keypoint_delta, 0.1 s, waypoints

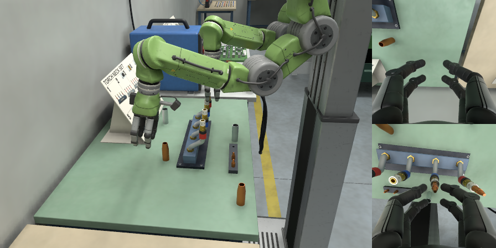R 88 466 1156, 0 100 0, 1 0 100, 26, tips 18 -21 147, 18 21 146, -18 20 147, -18 -21 147. L -133 453 808, -16 99 3, -13 0 -99, 34, tips 18 25 147, 18 -25 146, -18 -25 146, -18 25 146. Base. Camera 652, -1 45 89, 100 3 0

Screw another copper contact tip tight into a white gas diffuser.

R500500500504500496495500505t500500499i500501500m500500500r500500500 L501500500497499501497499501t500500500i500500500m500501500r500499500 B501500500
